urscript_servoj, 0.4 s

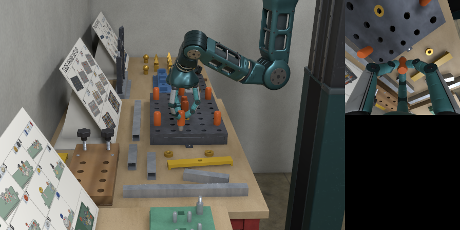R joints -13 -7 126 -41 -106 -116, 341 -9 74, 1 0 -100, -39 92 0, 18, tips 0 -17 152, 14 8 151, -16 9 152. Torso joints 777. Base. Camera 425 1305 599, -4 -93 -37, -100 4 1
servoj([-0.2340, -0.1265, 2.2059, -0.7165, -1.8455, -2.0240])
rq_move(225)
set_thumb([0.000, -0.017, 0.152])
set_index([0.014, 0.008, 0.151])
set_middle([-0.016, 0.009, 0.152])
set_torso([0.777])
set_base([0.000, 0.000, 0.0000])

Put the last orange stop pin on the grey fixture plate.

servoj([-0.1262, -0.1771, 2.2244, -0.7443, -1.8910, -1.9330])
rq_move(249)
set_thumb([0.000, 0.002, 0.142])
set_index([-0.007, -0.005, 0.137])
set_middle([0.006, -0.004, 0.138])
set_base([0.000, 0.000, 0.0002])
